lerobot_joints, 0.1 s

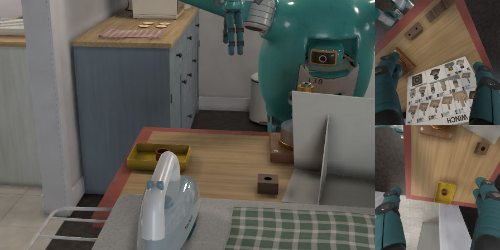R joints 126 99 -80 108 116 -105 36, 400 -360 322, 0 0 -100, 100 6 0, 126, tips 0 -75 146, 12 74 147, -12 74 147. L joints 118 62 -66 95 -71 105 106, 479 151 303, 0 0 -100, 75 67 0, 126, tips 0 75 145, 12 -74 147, -12 -74 147. Torso joints 435. Camera 1777 -532 610, -93 4 -35, 4 100 0
{"right_j1.pos": 126.2, "right_j2.pos": 99.2, "right_j3.pos": -79.9, "right_j4.pos": 108.3, "right_j5.pos": 115.8, "right_j6.pos": -105.2, "right_j7.pos": 36.2, "right_grip.pos": 100, "right_thumb_x.pos": 0.0, "right_thumb_y.pos": -75.4, "right_thumb_z.pos": 145.6, "right_index_x.pos": 11.5, "right_index_y.pos": 73.9, "right_index_z.pos": 146.6, "right_middle_x.pos": -11.5, "right_middle_y.pos": 74.0, "right_middle_z.pos": 146.6, "left_j1.pos": 117.6, "left_j2.pos": 61.7, "left_j3.pos": -65.6, "left_j4.pos": 95.3, "left_j5.pos": -71.1, "left_j6.pos": 105.3, "left_j7.pos": 105.6, "left_grip.pos": 100, "left_thumb_x.pos": 0.0, "left_thumb_y.pos": 75.1, "left_thumb_z.pos": 145.4, "left_index_x.pos": 11.5, "left_index_y.pos": -74.1, "left_index_z.pos": 146.5, "left_middle_x.pos": -11.5, "left_middle_y.pos": -74.1, "left_middle_z.pos": 146.5, "t1.pos": 435.2}

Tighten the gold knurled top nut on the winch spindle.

{"done": true}
